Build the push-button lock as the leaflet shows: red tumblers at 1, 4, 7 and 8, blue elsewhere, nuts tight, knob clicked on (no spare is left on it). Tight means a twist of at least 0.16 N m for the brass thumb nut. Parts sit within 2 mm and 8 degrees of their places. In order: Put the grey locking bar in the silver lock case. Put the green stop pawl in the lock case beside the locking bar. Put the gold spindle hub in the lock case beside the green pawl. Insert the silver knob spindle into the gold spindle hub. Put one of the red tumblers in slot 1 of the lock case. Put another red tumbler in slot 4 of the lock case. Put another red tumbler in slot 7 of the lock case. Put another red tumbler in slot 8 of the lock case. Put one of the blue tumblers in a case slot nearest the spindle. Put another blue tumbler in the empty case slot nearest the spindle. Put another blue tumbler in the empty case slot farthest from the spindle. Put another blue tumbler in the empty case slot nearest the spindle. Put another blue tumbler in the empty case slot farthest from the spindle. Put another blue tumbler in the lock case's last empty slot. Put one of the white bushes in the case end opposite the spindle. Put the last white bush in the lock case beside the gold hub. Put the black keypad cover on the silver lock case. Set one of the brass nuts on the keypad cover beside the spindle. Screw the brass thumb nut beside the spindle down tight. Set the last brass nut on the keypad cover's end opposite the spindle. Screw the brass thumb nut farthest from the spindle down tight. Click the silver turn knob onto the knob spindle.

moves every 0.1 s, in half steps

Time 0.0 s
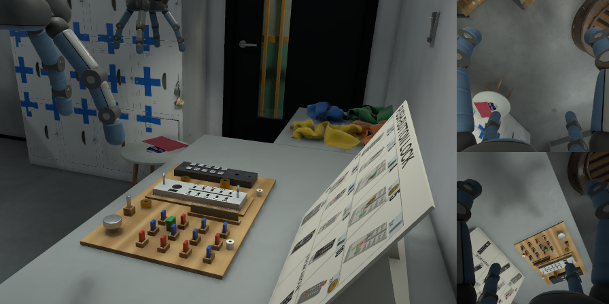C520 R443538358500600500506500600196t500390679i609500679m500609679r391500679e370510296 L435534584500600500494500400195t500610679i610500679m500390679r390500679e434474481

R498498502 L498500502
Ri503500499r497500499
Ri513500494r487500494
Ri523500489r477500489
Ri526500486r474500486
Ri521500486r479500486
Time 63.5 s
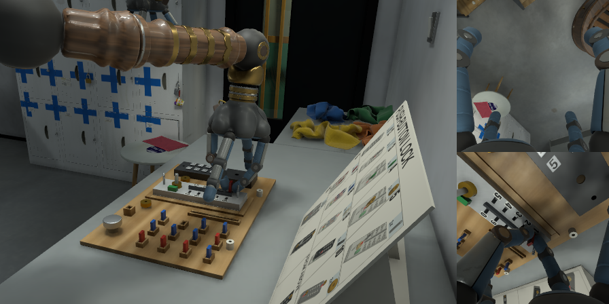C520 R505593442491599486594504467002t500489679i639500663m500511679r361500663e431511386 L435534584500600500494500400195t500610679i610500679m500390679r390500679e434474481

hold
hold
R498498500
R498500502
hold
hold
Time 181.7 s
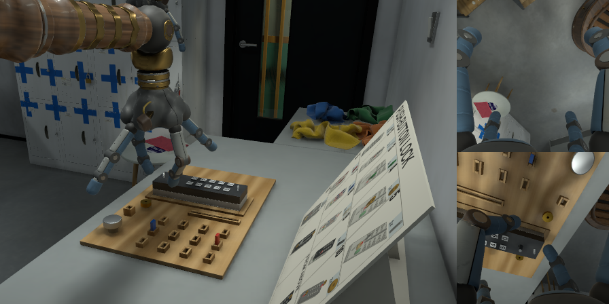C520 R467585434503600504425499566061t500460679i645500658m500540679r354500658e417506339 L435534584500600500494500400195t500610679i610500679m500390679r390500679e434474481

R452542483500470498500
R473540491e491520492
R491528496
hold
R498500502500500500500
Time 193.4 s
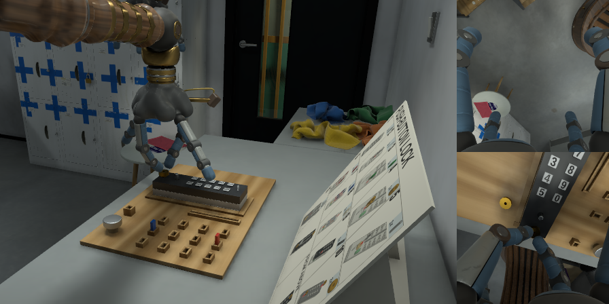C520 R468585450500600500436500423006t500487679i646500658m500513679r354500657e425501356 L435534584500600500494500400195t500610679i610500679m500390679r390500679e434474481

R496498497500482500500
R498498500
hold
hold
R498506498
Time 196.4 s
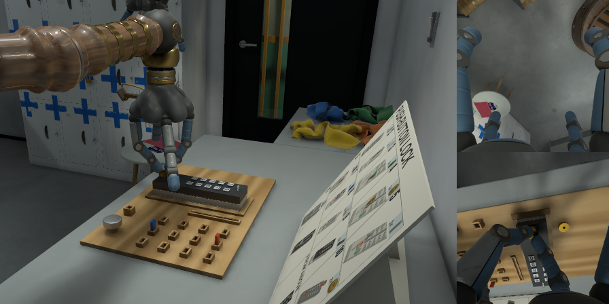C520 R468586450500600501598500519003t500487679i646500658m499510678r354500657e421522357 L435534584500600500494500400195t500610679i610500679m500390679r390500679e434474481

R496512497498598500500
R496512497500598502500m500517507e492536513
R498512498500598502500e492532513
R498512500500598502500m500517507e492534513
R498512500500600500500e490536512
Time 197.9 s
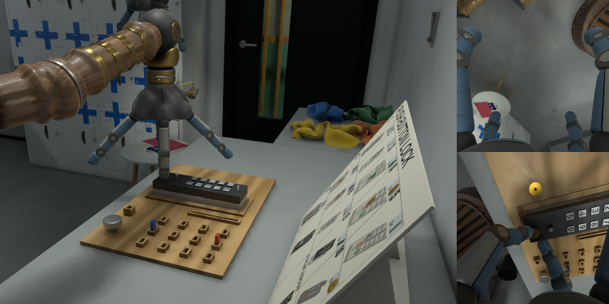C520 R468586450500600499529499404017t500487679i646500658m500524684r354500657e418535361 L435534584500600500494500400195t500610679i610500679m500390679r390500679e434474481

R498498500502404500500e510468490
R498498500502402500500m500495497
R498498498500402500500e510468492
R498498500500404500500
R498496500500404500500e509472496
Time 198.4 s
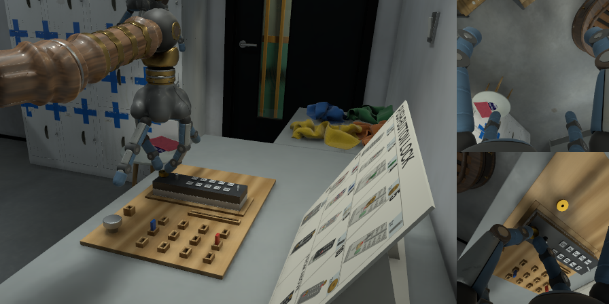C520 R468585450500600500594499466007t500487679i646500658m500513679r354500657e420527358 L435534584500600500494500400195t500610679i610500679m500390679r390500679e434474481

R498498500500402502500
R498498498500402500500e507474495
R498500500502404500500
R498498498500404500500e507474497
R498498498500404500500
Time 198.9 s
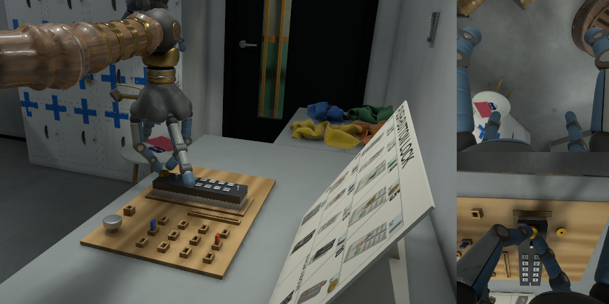C520 R468585450500600500583500556007t500487679i646500658m500513679r354500657e422519356 L435534584500600500494500400195t500610679i610500679m500390679r390500679e434474481

R498498500500404500500
R498498500500406500500e506478501
R496498499500408500500
R498498500500408500500
R498500500500408500500e506482503
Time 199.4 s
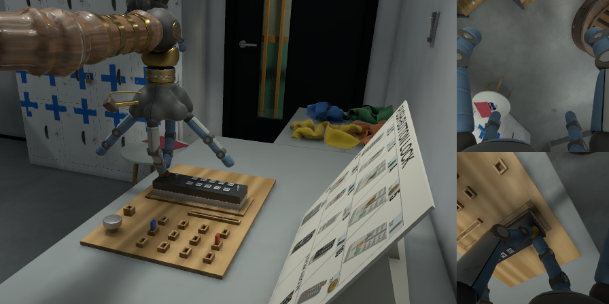C520 R468585450500600500507500600007t500487679i646500658m500513679r354500657e423514356 L435534584500600500494500400195t500610679i610500679m500390679r390500679e434474481

R498498500500408500500
R498496500500408500500
R498498500500408500500e504482501
R498500498500408500500
R498498498500408500500
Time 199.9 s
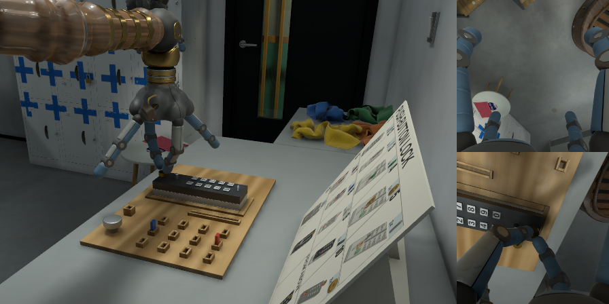C520 R468585450500600500427500569007t500487679i646500658m500513679r354500657e424508356 L435534584500600500494500400195t500610679i610500679m500390679r390500679e434474481

R498498500500408500500e502488500
R498498500500408500500
R496498499500406500500e502488500
R498498500502406500500
R498498500502408500500e502486500
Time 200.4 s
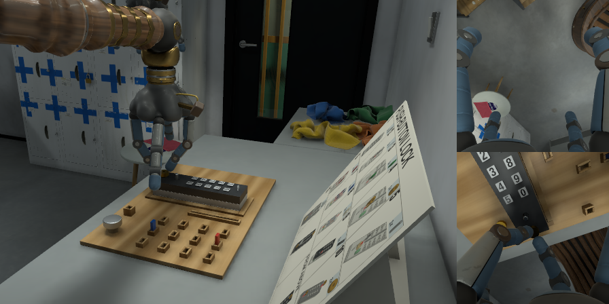C520 R468585450500600500401500486007t500487679i646500658m500513679r354500657e425505355 L435534584500600500494500400195t500610679i610500679m500390679r390500679e434474481

R498498500500408500500
R498498500500410498500
R498498500500422500500
R498498498500440500500e502492502
R498498500500466500500
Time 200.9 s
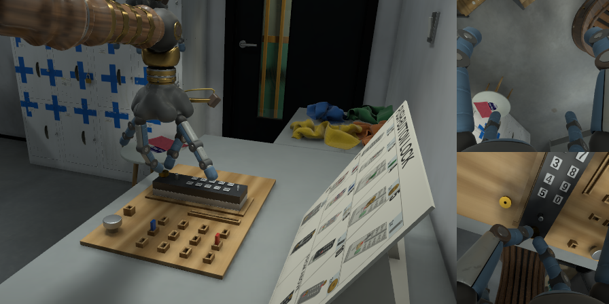C520 R468585450500600500439500421007t500487679i646500658m500513679r354500657e425502356 L435534584500600500494500400195t500610679i610500679m500390679r390500679e434474481

hold
R496500499
hold
hold
R498500500
R498506498
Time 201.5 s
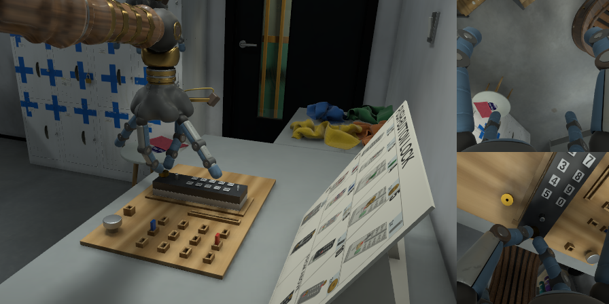C520 R468585450500600500442499418007t500487679i646500658m500513679r354500657e425502356 L435534584500600500494500400195t500610679i610500679m500390679r390500679e434474481

R498512498500504500500
R498512498500528500500
R498510500500554498500
R500510500500574498500m500501502e498516500
R500510500502588500500t500500499e499518504
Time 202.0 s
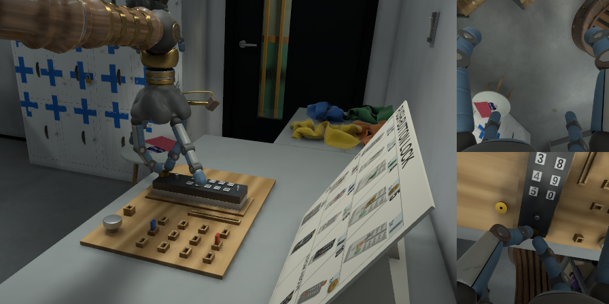C520 R467586450500600500417500444005t500487679i646500658m500512678r354500657e425504356 L435534584500600500494500400195t500610679i610500679m500390679r390500679e434475481

R500510500502594500500m500502502e498520502
R500510500500594500500e498520502
R500510500500594500500m499503502e498520502
R500510500500594498500m498504503e499522506
R500510498498594498500e497522504
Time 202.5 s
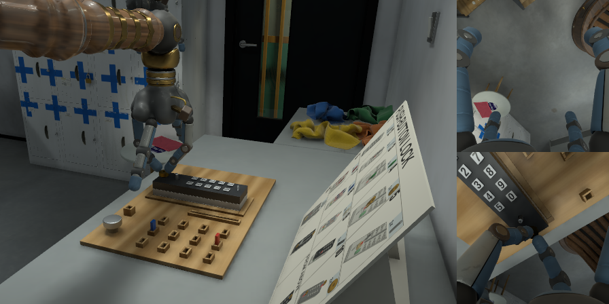C520 R467586450499600500404499529004t500487678i646500658m502510677r354500657e424507355 L435534584500600500494500400195t500610679i610500679m500390679r390500679e434475481

R500510498498594500500m497505504e497522504
R500510498500594500500e497522504
R501510496498594498500m497507504e496524501
R501512496498594498500e495526503
R501512496500594500500m496508504e495526503
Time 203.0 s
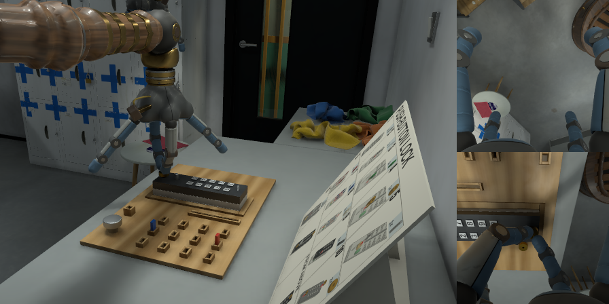C520 R467586450500600500462500592004t500487678i646500658m501510678r354500657e423512355 L435534584500600500494500400195t500610679i610500679m500390679r390500679e434474481

R501512496500596500500e497524506
R501510496498596500500m496509505e497526507
R499510496498594500500m496510505e496530509
R499512496498594502500m496510506e497524507
R499510496498594502500
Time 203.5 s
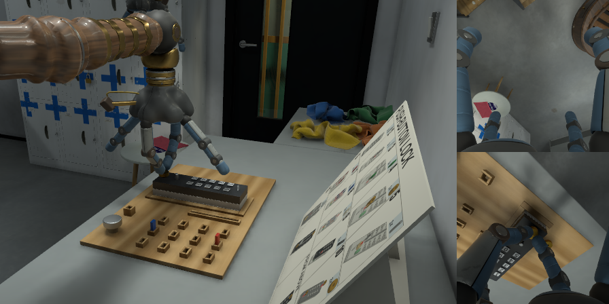C520 R468586450500600501548499588004t500487678i646500658m501510678r354500657e422517356 L435534584500600500494500400195t500610679i610500679m500390679r390500679e434475481

R499512496498596500500m496511506
R497512495498598500500e493532507
R497512495500598502500m496512506e493530507
R497512495500598502500m496513506e492532509
R496512497498600502500e492534511
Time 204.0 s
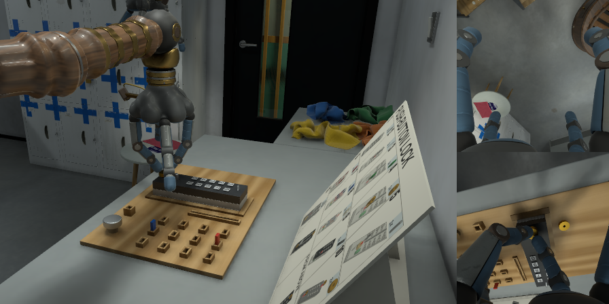C520 R468586450500600501599500515004t500487678i646500658m500511678r354500657e420524357 L435534584500600500494500400195t500610679i610500679m500390679r390500679e434474481

R496512497498600502500m496513506e492534513
R496512497500598502500m496513506e490536510
R496512497500598502500e490536510
R496512497500598502500m496513506e489538514
R496512497500598502500m497514506e487538514
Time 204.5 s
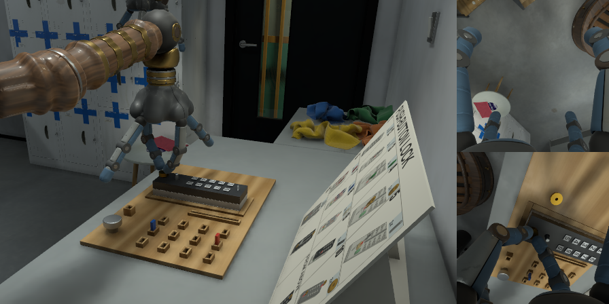C520 R468586450500600500570500429005t500487678i646500658m500511678r354500657e418533360 L435534584500600500494500400195t500610679i610500679m500390679r390500679e434474481

R496512497500600500500e487538516
R494512499500596500500e487538516
R494512499500580502500m497515506e489534516
R496510499500560502500e492526513
R496502499500532500500
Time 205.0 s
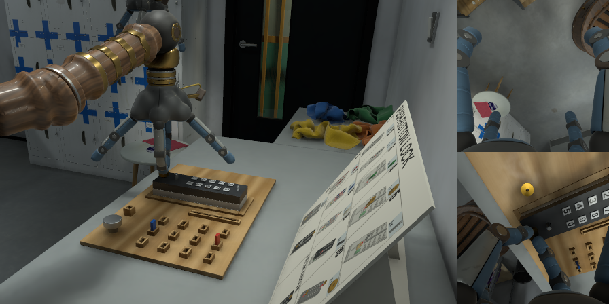C520 R468586450500600500499500400006t500487678i646500658m500512678r354500657e416540363 L435534584500600500494500400195t500610679i610500679m500390679r390500679e434474481

R496496499500502500500m497514507
R496496497500470500500e508478491
R496496497500442500500m502494498e518448479
R498496498502420500500m503488495e518444479
R498496498502406500500
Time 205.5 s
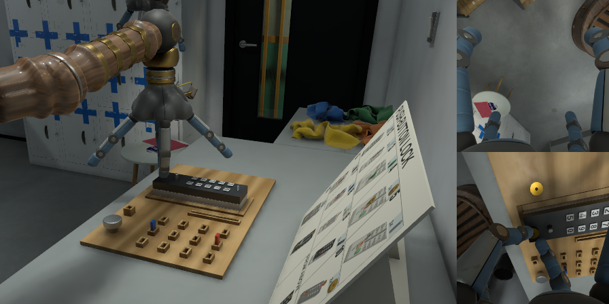C520 R468586450500600500534500406013t500487678i646500658m499519682r354500657e418532360 L435534584500600500494500400195t500610679i610500679m500390679r390500679e434474481

R498498500502402500500m501494497e510468492
R498498500500404500500
R498498500500404500500
R498498500500402500500e509472496
R498498498500402500500
